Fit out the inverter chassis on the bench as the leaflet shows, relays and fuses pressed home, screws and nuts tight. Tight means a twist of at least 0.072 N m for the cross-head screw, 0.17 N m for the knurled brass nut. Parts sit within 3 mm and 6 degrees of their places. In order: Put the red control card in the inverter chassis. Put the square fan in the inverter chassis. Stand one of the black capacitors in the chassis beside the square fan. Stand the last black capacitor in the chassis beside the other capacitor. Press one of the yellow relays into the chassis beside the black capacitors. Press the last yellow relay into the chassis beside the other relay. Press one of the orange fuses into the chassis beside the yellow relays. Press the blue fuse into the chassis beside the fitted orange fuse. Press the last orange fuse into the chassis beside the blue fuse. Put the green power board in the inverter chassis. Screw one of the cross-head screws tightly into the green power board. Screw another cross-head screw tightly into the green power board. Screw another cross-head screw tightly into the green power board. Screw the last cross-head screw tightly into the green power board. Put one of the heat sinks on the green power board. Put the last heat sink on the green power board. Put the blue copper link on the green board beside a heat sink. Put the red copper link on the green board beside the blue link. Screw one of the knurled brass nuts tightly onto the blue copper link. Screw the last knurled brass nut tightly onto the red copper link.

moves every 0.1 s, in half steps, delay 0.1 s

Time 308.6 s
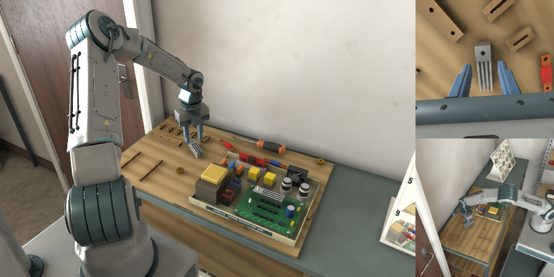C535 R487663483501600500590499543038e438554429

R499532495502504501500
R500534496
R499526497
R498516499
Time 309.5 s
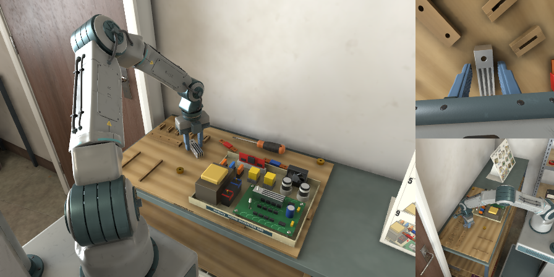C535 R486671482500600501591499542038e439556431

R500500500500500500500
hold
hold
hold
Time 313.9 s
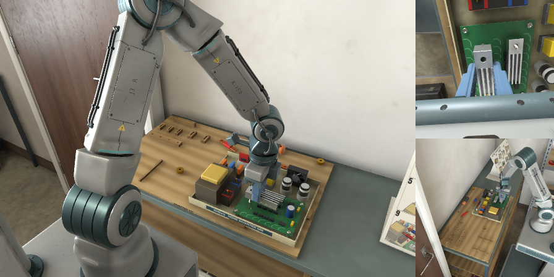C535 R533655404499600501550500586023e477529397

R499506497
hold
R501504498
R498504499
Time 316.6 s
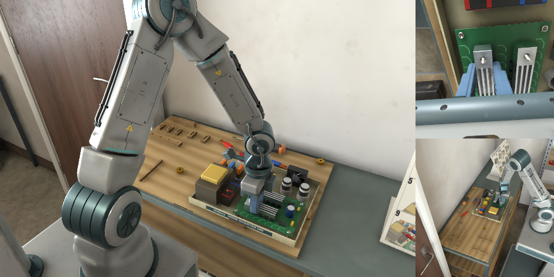C535 R532666403504600498550499587023e482533402

hold
hold
hold
hold
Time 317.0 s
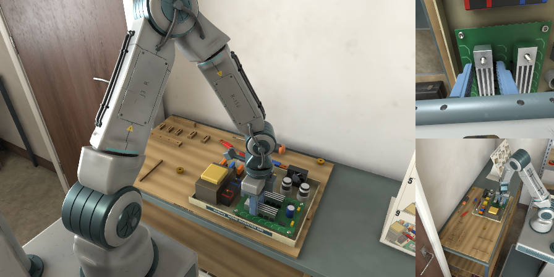C535 R532666403503600498550500587034e483534402

R500478500
R502456504500500500503
R512440523
R522440549500502500495
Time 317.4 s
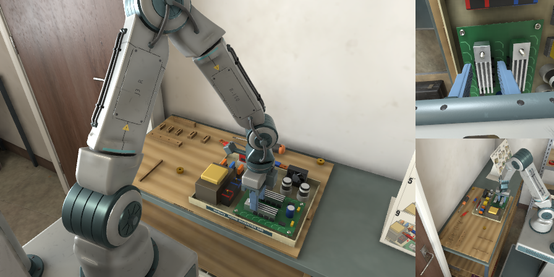C535 R533660404503600499550500587037e479531400

R532454574502504501500
R538474588501504503500
R541490595501504503500
R540498599
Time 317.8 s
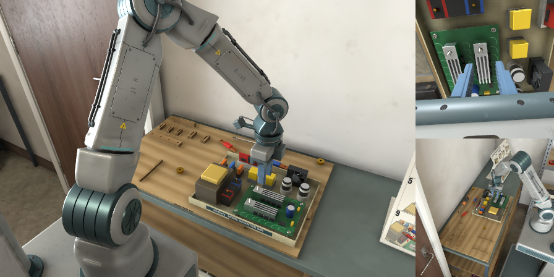C535 R540651420502600499552500585032e475532404

R540504599502504501500
R538512598
R538526596502504501500
R535540589
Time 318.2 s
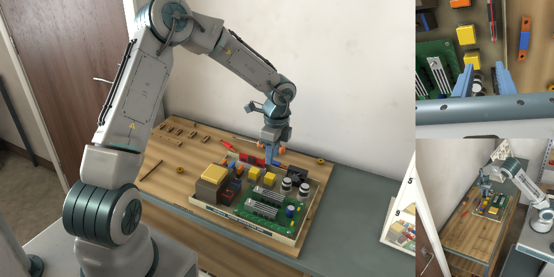C535 R549653442501600499554500584032e479543415

R531552573503504499500
R524558557e525564539
R518548536502502501500
R509532520
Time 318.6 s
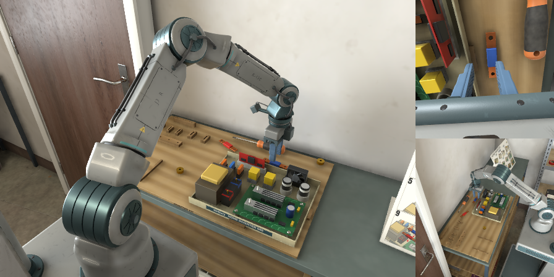C535 R555664456500600500556500583032e486557425

R506514506
hold
R500500500
hold
R500502500
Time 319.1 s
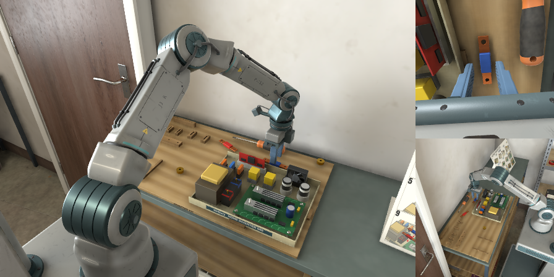C535 R556667458500600500556500583032e488561427

R500512500501500498500
R503524499
R503526499
R502522501
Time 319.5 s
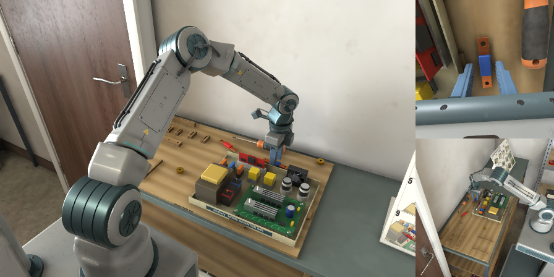C535 R556670458501600501556499583032e488562427

R500512500
hold
hold
R500500500500500500468
hold
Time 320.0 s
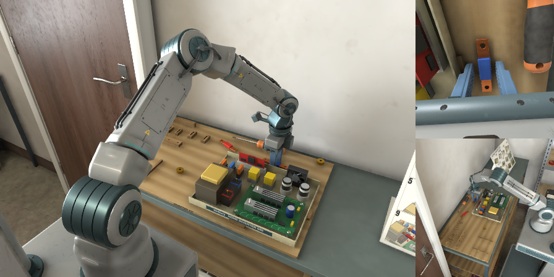C535 R556672458501600501556499583032e489564428

hold
hold
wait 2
R500490500
R500480500
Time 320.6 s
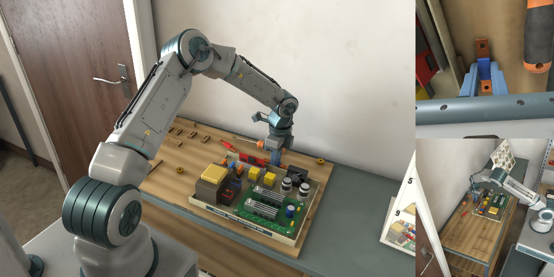C535 R556672458501600501556499583017e489564428

R500476500
R498480499
R500488500
R500494500
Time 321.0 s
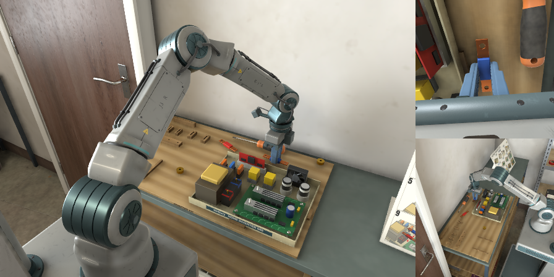C535 R556668458501600501556499583017e488562427

hold
hold
R492482493
R484462481
R469440462500498500500
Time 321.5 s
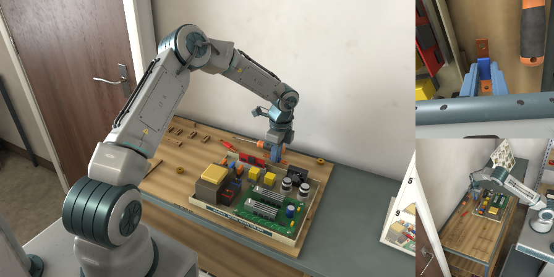C535 R555666458501600500556499583017e487560426

R458428446500496500500
R448436431500494500500
R442454422
R435474418497496501500e452440452
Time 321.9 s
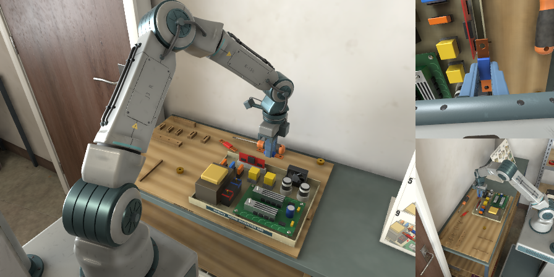C535 R545652445501600501554498584017e477541415

R433492415497496501500
R433514417497496501500
R443530425499496502500
R463540454499496502500
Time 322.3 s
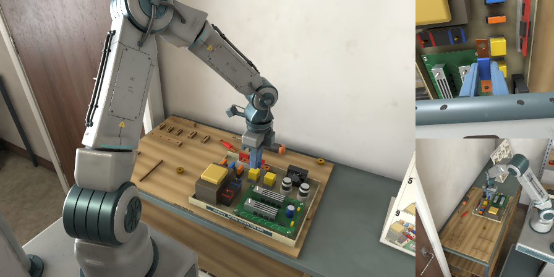C535 R533651429501600501552499586017e471533407

R482538480
R494526494
hold
hold
